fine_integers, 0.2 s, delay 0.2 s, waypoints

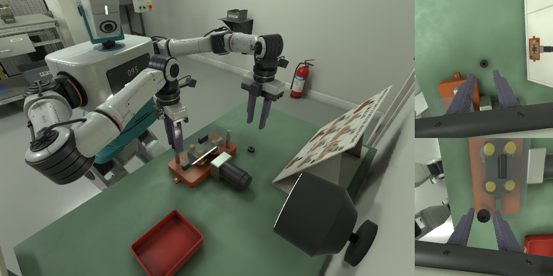R 359 -91 116, 1 0 -100, 88 -48 1, 41. L 570 114 142, 0 0 -100, 95 -32 0, 40. Base. Camera 692 -508 575, -35 69 -64, 89 45 -1
35916,-9069,11620,26992,15946,105,4138,57034,11362,14191,-25492,-18316,0,4008,0,0,0

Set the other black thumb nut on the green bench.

35878,-9049,11607,26961,16017,112,3338,57008,11376,14200,-25493,-18317,2,4008,0,1,4
